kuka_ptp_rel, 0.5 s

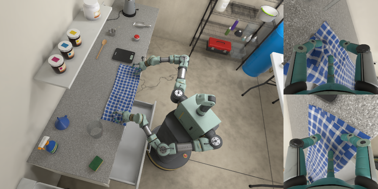R joints 83 141 -98 108 98 -39 -151, 114 -743 944, 55 -41 -73, -42 62 -66, 60, tips 0 -38 146, 33 19 146, -33 19 146. L joints 74 -20 -81 72 47 -62 -114, 512 -380 976, 51 -69 -51, 33 -40 86, 53, tips 0 35 147, 30 -17 147, -30 -17 146. Torso joints 333. Camera 765 154 2348, -34 -38 -86, -84 53 10

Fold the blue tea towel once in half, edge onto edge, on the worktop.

R: PTP_REL {A1 0.74, A2 1.59, A3 0.55, A4 -0.70, A5 3.21, A6 -1.37, A7 -3.60}
R: GRIP(60.0)
L: PTP_REL {A1 0.43, A2 -0.03, A3 0.26, A4 0.15, A5 0.52, A6 -0.39, A7 0.04}
SET_torso({t1 -4.2})
